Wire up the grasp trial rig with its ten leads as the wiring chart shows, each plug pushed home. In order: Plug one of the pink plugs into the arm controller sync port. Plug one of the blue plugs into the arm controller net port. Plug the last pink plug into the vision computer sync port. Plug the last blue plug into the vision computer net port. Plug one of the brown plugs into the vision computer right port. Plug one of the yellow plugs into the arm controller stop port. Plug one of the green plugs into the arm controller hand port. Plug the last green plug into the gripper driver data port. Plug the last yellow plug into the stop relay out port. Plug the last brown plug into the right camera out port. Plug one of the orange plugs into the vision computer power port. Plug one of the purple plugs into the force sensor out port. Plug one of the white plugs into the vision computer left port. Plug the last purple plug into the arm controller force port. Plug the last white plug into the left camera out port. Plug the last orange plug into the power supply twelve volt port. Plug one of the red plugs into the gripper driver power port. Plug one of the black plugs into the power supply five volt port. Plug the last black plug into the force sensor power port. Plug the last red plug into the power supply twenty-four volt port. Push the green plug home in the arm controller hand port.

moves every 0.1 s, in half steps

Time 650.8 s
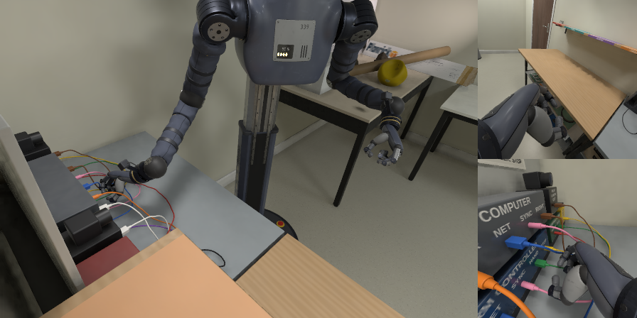C537 R396680428449574457429492570010t518529606i517565608m506544574r490540566l479539559e463617501 L614632431431564466456500590011t518471607i517435608m506457574r490460566l479461559e613607546

R510498501
R512498501
R512498501
R512498501
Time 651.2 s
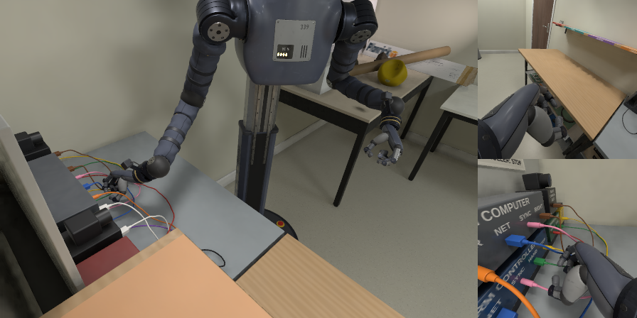C537 R398679428449574457429492570010t518529606i517565608m506544574r490540566l479539559e464617501 L614631431432564466456500590011t518471607i517435608m506457574r490460566l479461559e613607546

R512498503498500499500
R512498503
R510498501
R510498501
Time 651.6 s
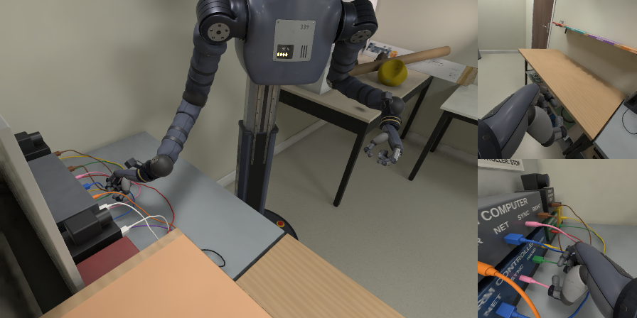C537 R401679429449574456429493570010t518529606i517565608m506544574r490540566l479539559e466617503 L614631432432564466456500590011t518471607i517435608m506457574r490460566l479461559e613607546

R512498501
R512498501
R512498503
R512500503
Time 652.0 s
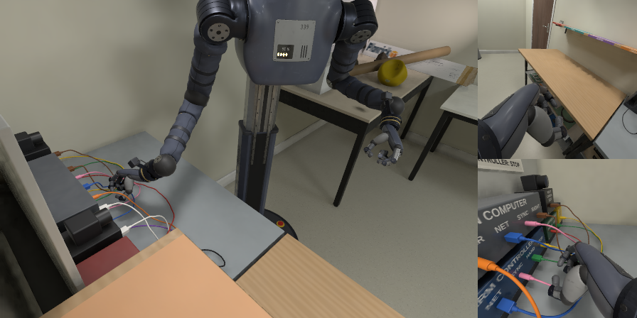C537 R403679429449574456429493570010t518529606i517565608m506544574r490540566l479539559e467617504 L614631431432564466456500590011t518471607i517435608m506457574r490460566l479461559e613607546

R512500503
R510498503
R509496505
R509498505
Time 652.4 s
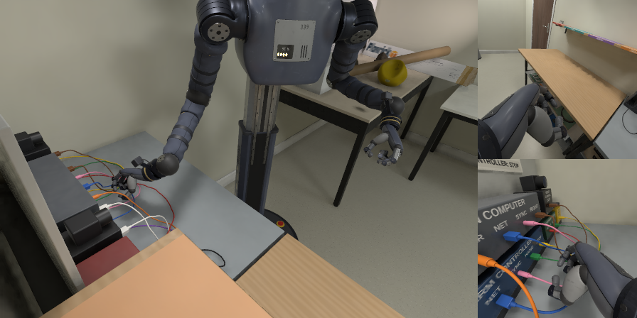C537 R406678430449574456429493570010t518529606i517565608m506544574r490540566l479539559e469617505 L614631431432564466456500590011t518471607i517435608m506457574r490460566l479461559e613607546

R511500505
R511498505
R509498505e498496506
R510498503498500499500
